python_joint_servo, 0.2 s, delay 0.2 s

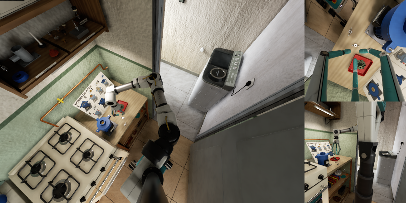R joints 83 46 -101 93 -96 75 -144, 514 -185 933, 0 0 -100, 98 21 0, 31, tips 0 -23 199, 19 11 199, -19 11 200. Torso joints 476. Base. Camera 18 -59 1982, 28 -36 -89, -78 -62 0
arm.servo_j([1.453, 0.802, -1.762, 1.620, -1.680, 1.302, -2.512])
arm.gripper.move(0.031)
arm.move_thumb(0.000, -0.023, 0.199)
arm.move_index(0.019, 0.011, 0.199)
arm.move_middle(-0.019, 0.011, 0.200)
torso.move(0.476)
base.move(0.000, 0.000, 0.000)

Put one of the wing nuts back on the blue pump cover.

arm.servo_j([1.346, 0.755, -1.786, 1.526, -1.739, 1.198, -2.532])
arm.gripper.move(0.034)
arm.move_thumb(0.000, -0.024, 0.199)
arm.move_index(0.020, 0.011, 0.199)
arm.move_middle(-0.020, 0.012, 0.200)
